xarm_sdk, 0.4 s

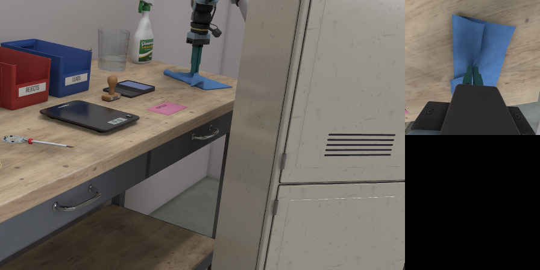R 222 -709 43, 1 0 -100, -90 -43 -1, 3. Camera 895 1231 475, -34 -89 -31, -94 31 12
arm.set_servo_cartesian([222.2, -709.2, 42.9, -179.6, 0.1, -64.7])
arm.set_gripper_position(32)

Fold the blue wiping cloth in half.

arm.set_servo_cartesian([158.9, -738.8, 34.9, -180.2, -0.2, -64.8])
arm.set_gripper_position(3)
